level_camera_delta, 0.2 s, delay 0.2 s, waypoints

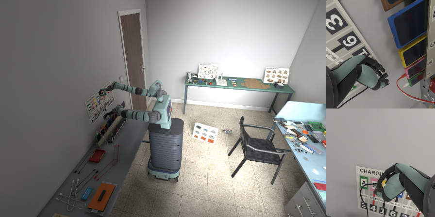R -680 839 1511, -40 70 -59, -91 -24 34, 0, tips 15 32 91, 16 43 92, 6 37 54. L -679 1139 1497, -24 32 -92, 97 0 -25, 20, tips 12 -23 104, 19 -55 105, 3 -56 105. Base. Camera 2147, -1 55 83, 100 1 0

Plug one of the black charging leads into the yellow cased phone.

R500500500500500500501t500505497i500496498m500500501 L500500500500500500509t500505500i499495500m500496500 B500500500
